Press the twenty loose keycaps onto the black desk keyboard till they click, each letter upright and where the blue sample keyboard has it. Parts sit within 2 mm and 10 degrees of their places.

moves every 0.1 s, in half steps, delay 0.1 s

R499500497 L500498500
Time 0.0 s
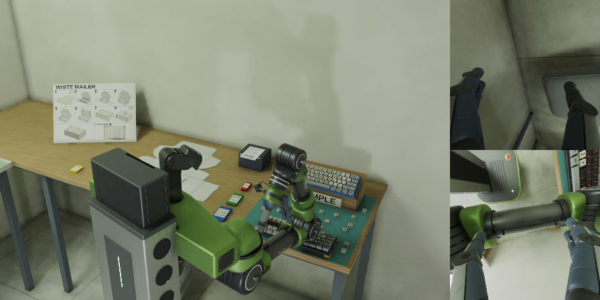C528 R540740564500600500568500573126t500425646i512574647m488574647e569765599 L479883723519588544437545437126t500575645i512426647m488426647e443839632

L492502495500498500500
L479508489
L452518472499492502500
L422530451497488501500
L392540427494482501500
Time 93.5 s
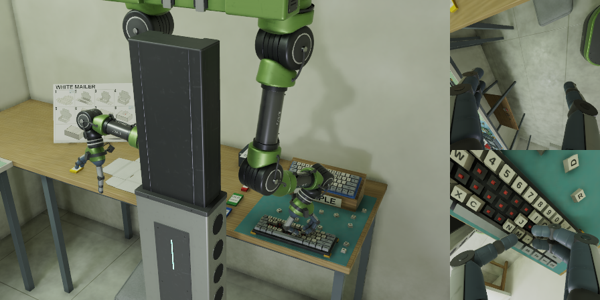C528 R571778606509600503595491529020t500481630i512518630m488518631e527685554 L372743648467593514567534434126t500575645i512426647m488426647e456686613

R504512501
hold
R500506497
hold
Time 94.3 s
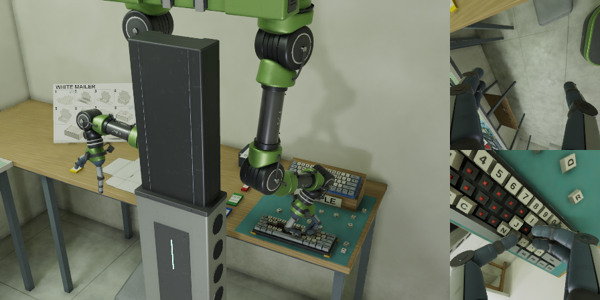C528 R573779607510599503595490528021t500481629i512518630m488518631e528686556 L372743648467593514567534434126t500575645i512426647m488426647e456686613

R586486538501560506500i500505500
R615488553500578507500t500497500
R631492558501592508500t500501500
R642496563501598508500
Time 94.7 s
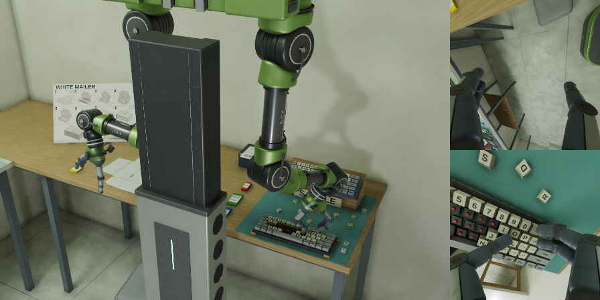C528 R584778612508600500600492500035t500472630i512525631m488525631e535687563 L372743648467593514567534434126t500575645i512426647m488426647e456686613

R645498563503600507500t500501500
R637498560504594508500
R622496553505586506500
R594496541505566504500
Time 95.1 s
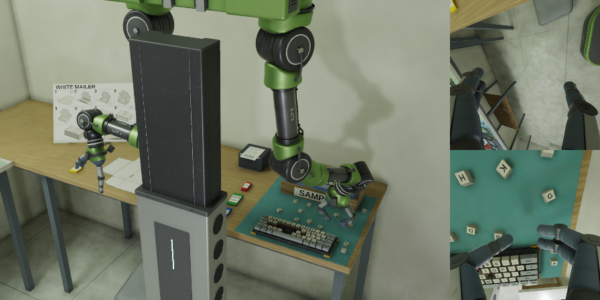C528 R607778623502600498585497448034t500474630i512525631m488525631e553686575 L372743648467593514567534434126t500575645i512426647m488426647e456686613

R564496527504548501500
R534498515
hold
R503498502
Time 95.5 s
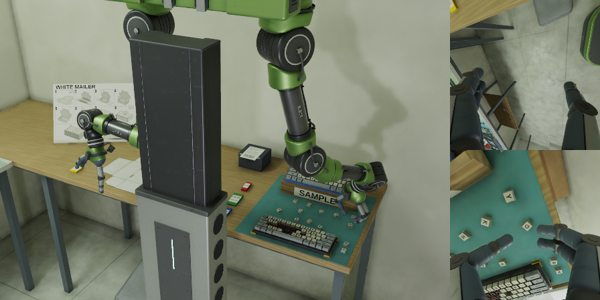C528 R620777628500600500565500424034t500474630i512525631m488525631e563684579 L372743648467593514567534434126t500575645i512426647m488426647e456686613

R500498500500502500500
hold
hold
hold
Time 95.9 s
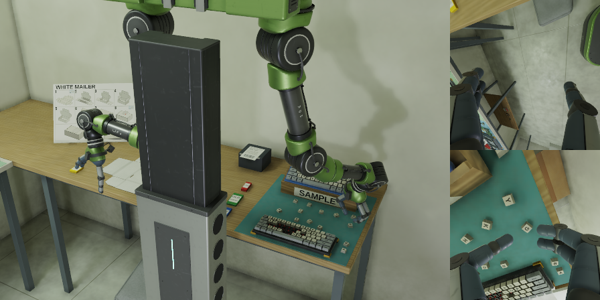C528 R621777629500600500563500423034t500474630i512525631m488525631e563684579 L372743648467593514567534434126t500575645i512426647m488426647e456686613

hold
hold
hold
R497498498
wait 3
R497512498t500503500i500497500m500497500
R497524498t500503499i500498500m500498500
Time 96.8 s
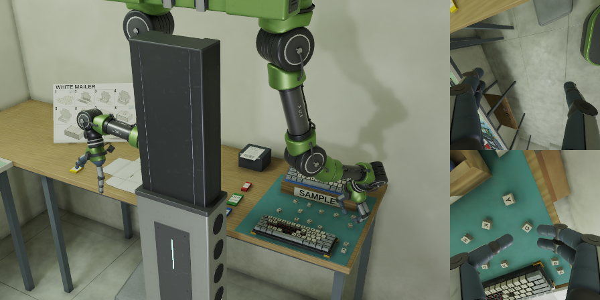C528 R620777629500600500563500423034t500474630i512525631m488525631e563684579 L372743648467593514567534434126t500575645i512426647m488426647e456686613

R495536496t500503500i500497500m500497500
R497540498t500501500i500499500m500499500
R497536498t500503499i500498499m500498499
R497528498t500503500i500497500m500497500
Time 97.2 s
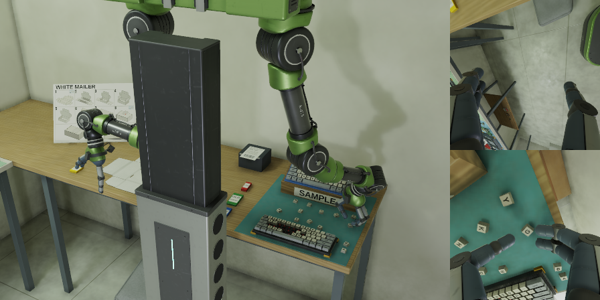C528 R620782629500600500563500423028t500477629i512523630m488522631e565683580 L372743648467593514567534434126t500575645i512426647m488426647e456686613

R498516499t500502500i500499500m500499500
Rt500503499i500497500m500497500
Rt500501500i500499500m500499500
R497500498t500503499i500498499m500498499
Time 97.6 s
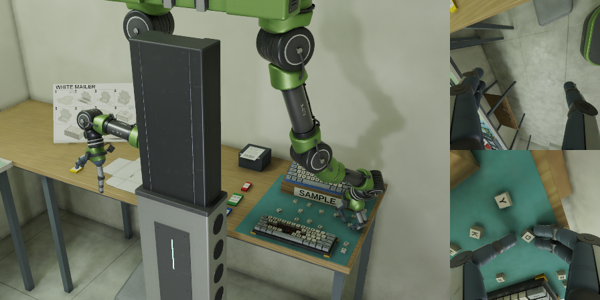C528 R620786629500600500563500423024t500480629i512521630m488521630e567682582 L372743648467593514567534434126t500575645i512426647m488426647e456686613

Rt500504501i500496500m500495500
hold
Rt500504501i500496501
Rt500505500i500496500m500495500
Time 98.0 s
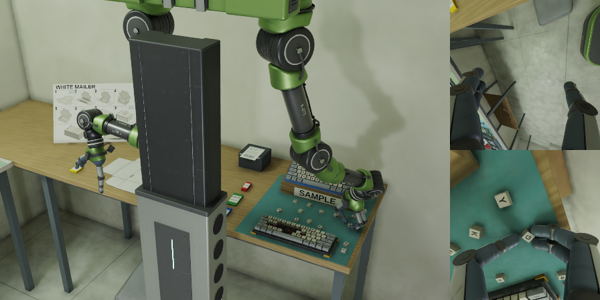C528 R620786628500600500563500423015t500484629i512517630m488516630e567682582 L372743648467593514567534434126t500575645i512426647m488426647e456686613

Rt500505500i500495500m500495500
Rt500505500i500495500
Rt500501499i500499500m500500499
R498500499t500503497i500498498m500498498
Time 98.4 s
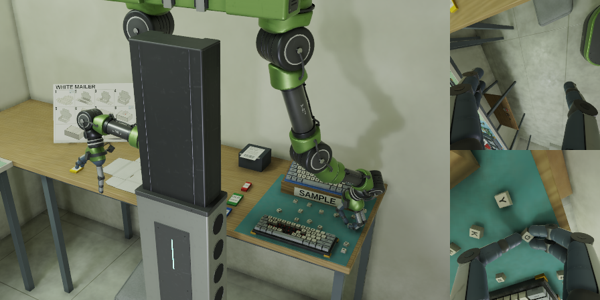C528 R620786628500600500563500423010t500487631i512514631m488513631e567682581 L372743648467593514567534434126t500575645i512426647m488426647e456686613

Rt500504497i500497498
Rt500502498i500498498m500498499
hold
hold
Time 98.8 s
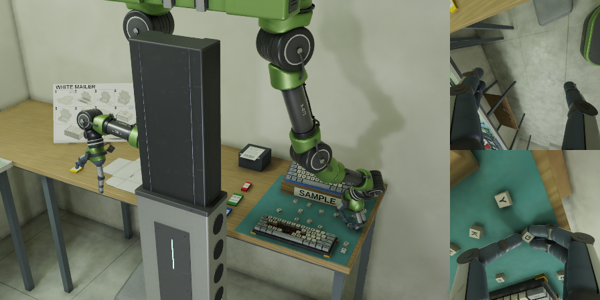C528 R620786628500600500563500423010t500487629i512515631m488514630e567682582 L372743648467593514567534434126t500575645i512426647m488426647e456686613

R498496499
R500492500
R497480500
R491470499498502499500
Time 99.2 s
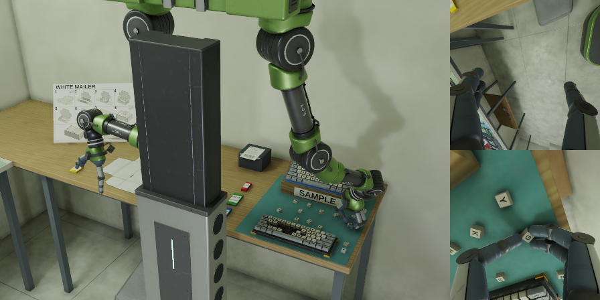C528 R620785629500600500563500423009t500487628i512515630m488514630e567682581 L372743648467593514567534434126t500575645i512426647m488426647e456686613

R469460492498506499500
R442456485498510499500
R405460478497518498500
R374466473498524496500t500502500i500497499m500498499
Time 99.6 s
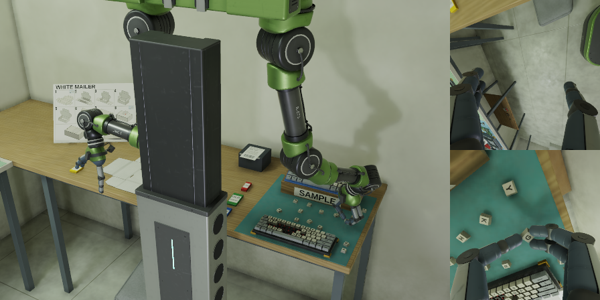C528 R614779627500600499561499421009t500488628i512515630m488513630e559685578 L372743648467593514567534434126t500575645i512426647m488426647e456686613

R350478468497528498500m500497499
R340486466497528498500
R338494464497530498500t500503499i500497498
R339496463497530498500i500496498
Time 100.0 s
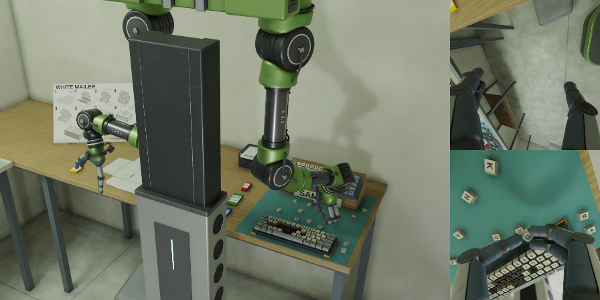C528 R591776623502600496548496413009t500488629i512514630m488513630e536687565 L372743648467593514567534434126t500575645i512426647m488426647e456686613

R350498465497528498500m500497498
R363498468496526499500
R393500474498520499500
R424500482500514500500
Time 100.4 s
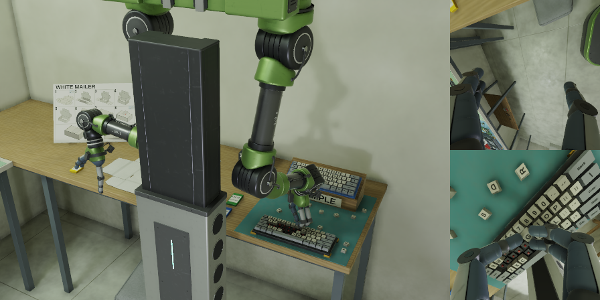C528 R567776618503600493534493406008t500488629i512514630m488513630e522683547 L372743648467593514567534434126t500575645i512426647m488426647e456686613

R458500490500508500500
hold
hold
hold
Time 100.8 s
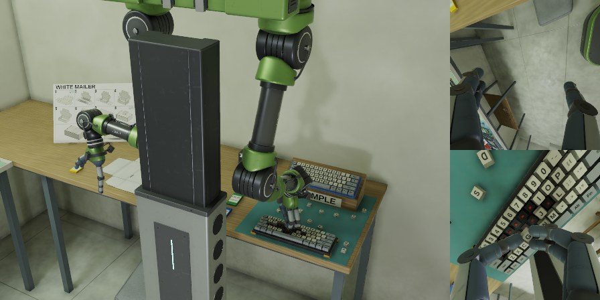C528 R559776616503600493529492405008t500488629i512514630m488513630e522680538 L372743648467593514567534434126t500575645i512426647m488426647e456686613

hold
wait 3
R502502501
hold
hold
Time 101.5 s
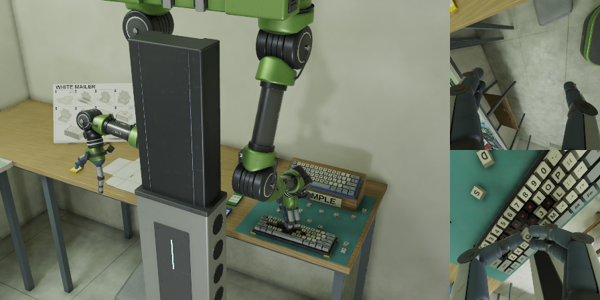C528 R559776616503600493529493405008t500488629i512514630m488513630e522680538 L372743648467593514567534434126t500575645i512426647m488426647e456686613

hold
hold
R501504498
R500510500
R502514501502500501500
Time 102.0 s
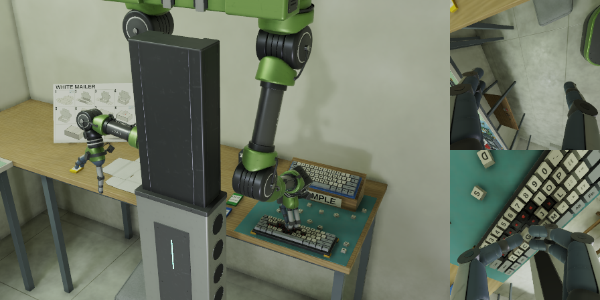C528 R560776616503600493529493405008t500488629i512514630m488513630e522680538 L372743648467593514567534434126t500575645i512426647m488426647e456686613

R500516500
R500514500
R500510500t500501500
R500506500i500499500m500499500
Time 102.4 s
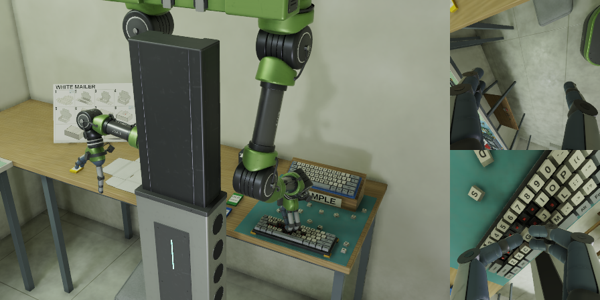C528 R560779616502600494529493405008t500488629i512514630m488513630e522681539 L372743648467593514567534434126t500575645i512426647m488426647e456686613

Rt500499500i500501500m500501500
Rt500498500i500503500m500503500
Rt500496500i500504500m500504500
Rt500496500i500504500m500504500
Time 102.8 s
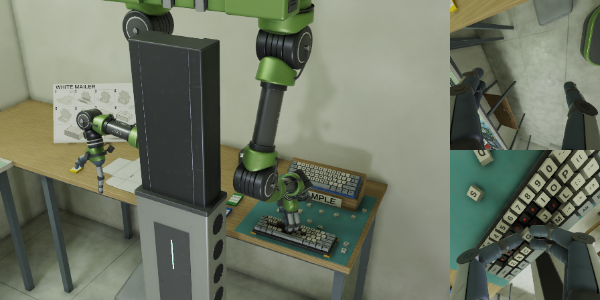C528 R560779616502600494529493405011t500487629i512515630m488514630e523681540 L372743648467593514567534434126t500575645i512426647m488426647e456686613

Rt500495500i500502500
hold
hold
R501494498
R501490498
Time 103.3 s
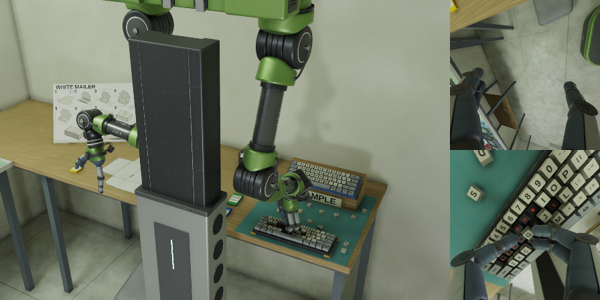C528 R560779616502600494529493405019t500481629i512518631m488517630e523681540 L372743648467593514567534434126t500575645i512426647m488426647e456686613

R501490498
R498494499
hold
hold
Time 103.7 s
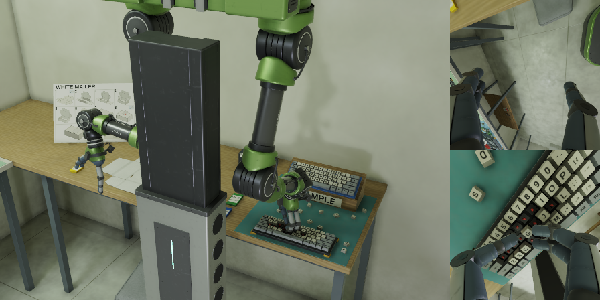C528 R560778616502600494529493405019t500481629i512518631m488518630e522681539 L372743648467593514567534434126t500575645i512426647m488426647e456686613

hold
R503500490497500500500
R507500480496500499500
R508500471496500499500
R508502471496500499500
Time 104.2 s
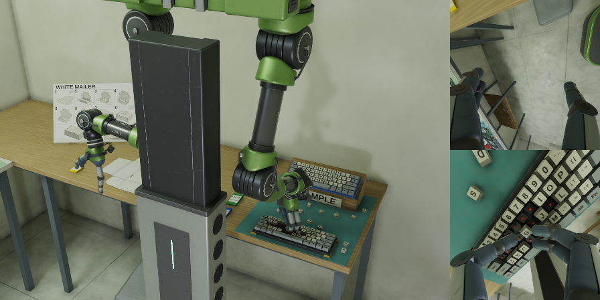C528 R560778615502600492529492405019t500481629i512518631m488518630e522681539 L372743648467593514567534434126t500575645i512426647m488426647e456686613

R505506479
R505512489
R504512495498500499500
R503510500
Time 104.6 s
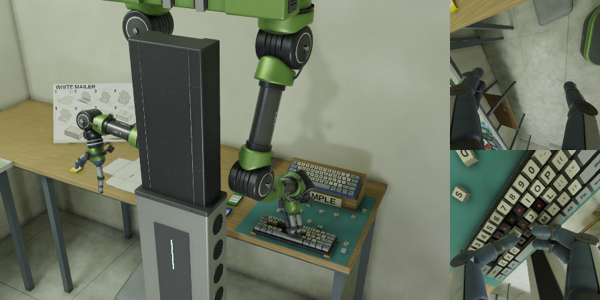C528 R561779611502600491529490405019t500481629i512518631m488518630e519680540 L372743648467593514567534434126t500575645i512426647m488426647e456686613

Rt500499501
hold
hold
R506498512500502500500t500493502i500504500m500504500
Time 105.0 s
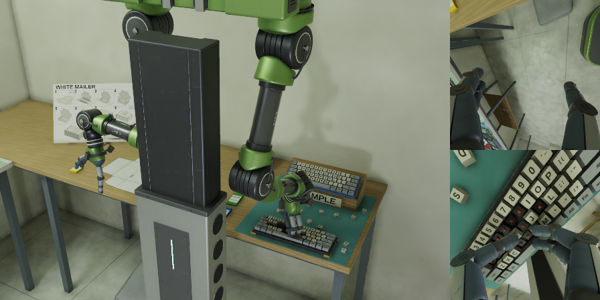C528 R561779612503600490529490405018t500482628i512518631m488518630e520680540 L372743648467593514567534434126t500575645i512426647m488426647e456686613

R512492531502504501500t500492502m500505500
R525486565504506501500t500488502i500507500m500507500
R536486597506508502500t500491501
R546488627508510503500t500498500i500503500
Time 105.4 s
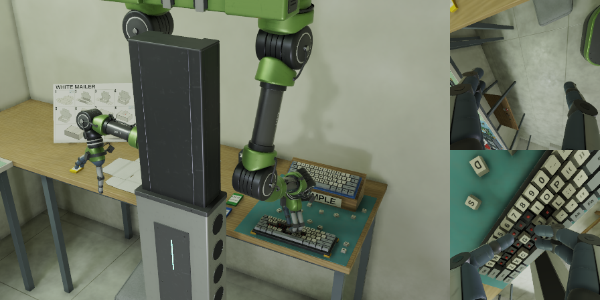C528 R563778618502600492527491404033t500473630i512523631m488523630e522682542 L372743647467593514567534434126t500575645i512426647m488426647e456686613

R552492644510510503500t500502499
R552496646510512503500
R549498637510510503500
R539498607509508501500
